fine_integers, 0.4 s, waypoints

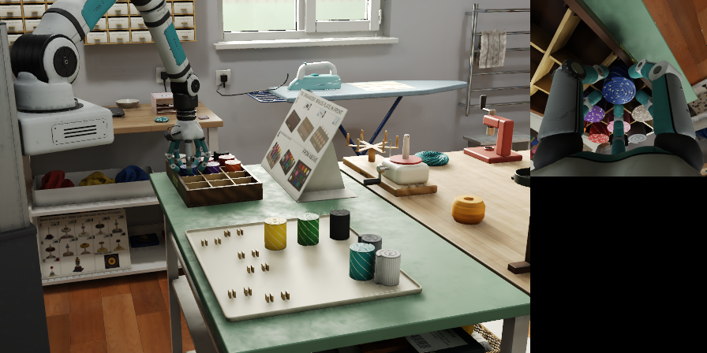R 535 230 871, 0 0 -100, 45 89 0, 58, tips 0 -37 147, 35 -12 147, 21 30 147, -22 30 146, -35 -11 147. Base. Camera -382 -1441 1396, 56 78 -28, 81 -59 -1
53479,23040,87129,-7297,-30541,-44,5772,0,-3699,14678,3496,-1167,14700,2145,2968,14691,-2178,2988,14634,-3503,-1131,14682,0,0,0

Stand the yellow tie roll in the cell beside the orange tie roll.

53287,21988,90244,-7298,-30542,-43,5795,0,-3715,14677,3505,-1183,14695,2143,2985,14686,-2215,3008,14628,-3445,-1138,14681,0,-36,1
